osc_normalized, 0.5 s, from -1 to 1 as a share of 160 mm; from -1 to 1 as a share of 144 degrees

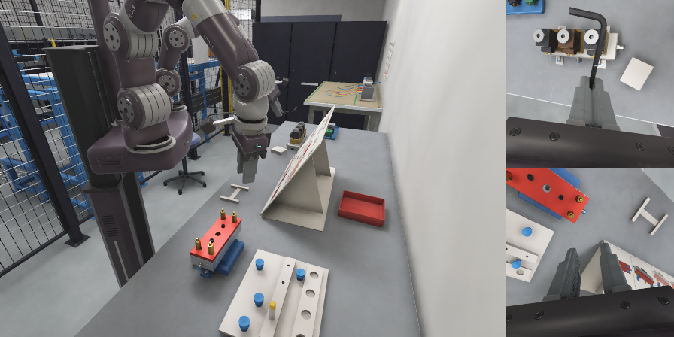R 307 -352 1055, -5 19 -98, -23 95 20, 28. L 536 265 1024, 48 8 -88, -53 -77 -36, 5. Base. Camera 247 -892 1353, 13 88 -47, 99 -14 0

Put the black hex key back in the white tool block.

[0.034, -0.828, -0.274, -0.032, -0.011, 0.003, 0.40, -0.204, -0.139, -0.363, -0.009, 0.143, -0.054, 1.00, 0.000, 0.000, 0.000]
